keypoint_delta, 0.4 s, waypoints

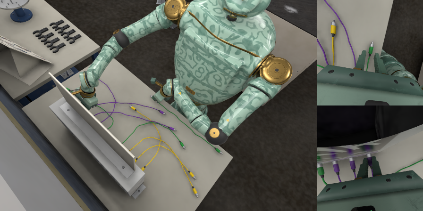R -298 899 455, -28 92 -29, -74 -1 67, 13. L 73 931 579, -30 91 28, 67 -1 74, 24. Base. Camera 982, 8 87 49, 100 -9 0

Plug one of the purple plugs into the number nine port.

R501500501510499491492499507 L500501501 B500500500
